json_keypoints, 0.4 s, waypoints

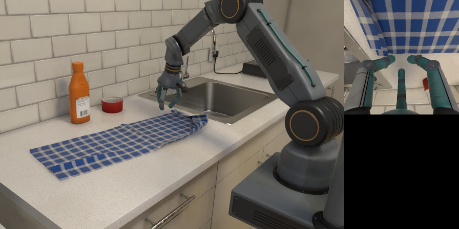R 668 -127 959, 23 -5 -97, 65 75 12, 32, tips 0 -25 148, 20 12 147, -20 12 147. Camera -139 882 1412, 56 -74 -36, -78 -62 5
{"arm": {"points": [640.5, -121.4, 1075.6, 651.5, -146.9, 956.0, 685.0, -107.8, 962.0], "thumb": [0.0, -25.1, 147.8], "index": [20.4, 11.7, 147.3], "middle": [-20.2, 11.6, 147.4]}}

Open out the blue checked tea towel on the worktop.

{"arm": {"points": [640.2, -121.3, 1075.6, 640.2, -159.7, 954.1, 695.8, -94.9, 964.0], "thumb": [0.0, -41.1, 146.8], "index": [35.5, 20.6, 146.8], "middle": [-35.6, 20.2, 146.9]}}
